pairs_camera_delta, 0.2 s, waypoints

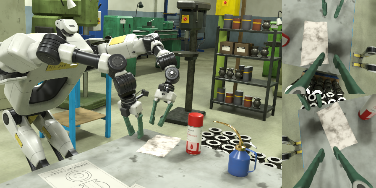R -22 172 1463, 17 85 49, 78 19 -59, 32. L 75 139 1634, -33 92 -19, -82 -18 55, 32. Camera 1386, 4 -97 -23

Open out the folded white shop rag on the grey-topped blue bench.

R: position x=+6 y=+10 z=-2 rotation rx=+2.0 ry=-1.1 rz=-1.4 | L: position x=+1 y=+9 z=+3 rotation rx=+0.1 ry=-2.7 rz=-0.7
